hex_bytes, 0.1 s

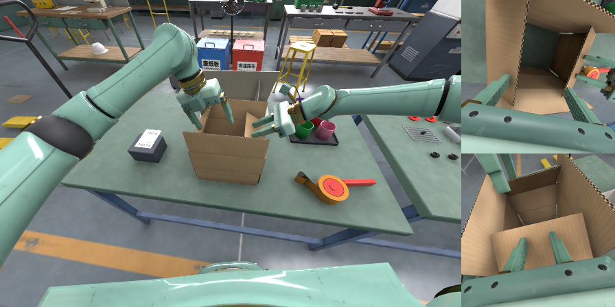R 87 366 393, -81 57 11, 14 0 99, 41. L -51 321 374, 32 95 -5, 94 -33 -12, 100. Base. Head -3 52. Camera 1358, 0 79 62, 100 0 0

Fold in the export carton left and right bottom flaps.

7C77FC83C800800800A1A80084B8C08CA7FD7FD187800800800800800
